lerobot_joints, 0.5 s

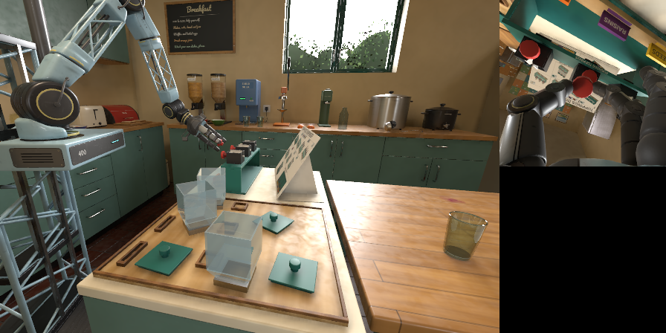R joints -56 33 -1 127 -94 52 42, 569 350 194, 80 -23 -56, 4 94 -34, 28, tips 0 -27 175, 30 95 176, 0 24 178, -30 95 176. Torso joints 495. Base. Camera 651 -780 394, 7 96 -28, 100 -7 1
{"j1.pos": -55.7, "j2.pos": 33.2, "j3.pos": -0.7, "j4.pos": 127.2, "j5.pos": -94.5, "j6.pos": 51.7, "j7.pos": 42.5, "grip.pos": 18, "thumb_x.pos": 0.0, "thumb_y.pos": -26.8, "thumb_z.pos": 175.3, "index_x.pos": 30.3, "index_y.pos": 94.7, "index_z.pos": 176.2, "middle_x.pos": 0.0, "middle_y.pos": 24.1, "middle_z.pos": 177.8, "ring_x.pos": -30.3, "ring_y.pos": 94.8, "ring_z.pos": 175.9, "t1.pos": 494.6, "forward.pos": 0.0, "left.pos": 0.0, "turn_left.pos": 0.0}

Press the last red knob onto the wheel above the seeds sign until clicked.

{"j1.pos": -62.5, "j2.pos": 45.5, "j3.pos": -1.9, "j4.pos": 114.2, "j5.pos": -93.5, "j6.pos": 67.1, "j7.pos": 60.4, "grip.pos": 8, "thumb_x.pos": 0.0, "thumb_y.pos": -1.6, "thumb_z.pos": 165.5, "index_x.pos": 30.3, "index_y.pos": 94.4, "index_z.pos": 176.3, "middle_x.pos": 0.0, "middle_y.pos": -15.7, "middle_z.pos": 157.8, "ring_x.pos": -30.3, "ring_y.pos": 94.9, "ring_z.pos": 175.9, "t1.pos": 494.5, "forward.pos": 0.0, "left.pos": 0.0, "turn_left.pos": 0.0}
